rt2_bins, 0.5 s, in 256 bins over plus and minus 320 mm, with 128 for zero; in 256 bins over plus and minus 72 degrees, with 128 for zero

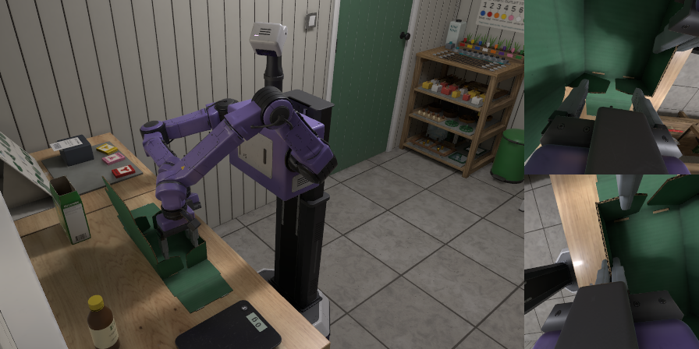R 431 73 44, 2 42 -91, 100 -5 0, 7. L 513 157 88, -1 0 -100, -100 6 1, 81. Base. Camera 904 1035 904, -53 -67 -52, -79 61 1

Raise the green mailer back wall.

0 128 128 128 128 128 128 255 129 124 126 128 125 128 33 128 128 128
